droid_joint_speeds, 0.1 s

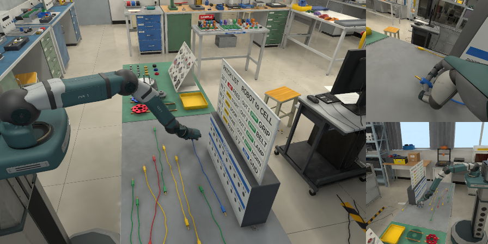R joints -19 85 65 -16 38, 714 255 26, 10 43 -90, 98 -19 2, 2, tips 18 34 106, 18 57 108, 6 45 63. Torso joints 822. Base. Camera 354 -718 889, 24 78 -58, 96 -29 1

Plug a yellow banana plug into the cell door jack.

[-0.22, 0.40, -0.70, 0.20, 0.39, 1.00, 0.000, 0.000, 0.000, 0.000, 0.000, 0.000, 0.000, 0.000, 0.000, 0.000, 0.000, 0.000, 0.00]
